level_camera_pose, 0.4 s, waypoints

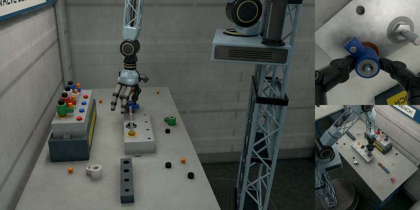R -131 574 1372, -3 100 -3, -53 -4 -84, 33, tips 0 -30 175, 30 95 177, 0 27 177, -30 95 176. Base. Camera 684, 0 39 92, 100 -1 0
R467643593497600497447496416033t500500500i500500500m500500500r500500500 B500500500

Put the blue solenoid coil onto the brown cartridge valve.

R467644593498600497447496415033t500499500i500501500m500501500
